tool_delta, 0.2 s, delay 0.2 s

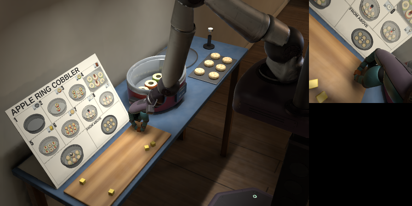R -72 858 1012, 0 100 0, -93 0 37, 2, tips 15 34 125, 16 60 126, 6 44 70, -10 40 62, -21 39 56. Base. Camera 890, -1 59 81, 100 2 0

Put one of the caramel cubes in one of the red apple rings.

R493501422500500501498t501509498i501491497m500500495r500500497l500501497
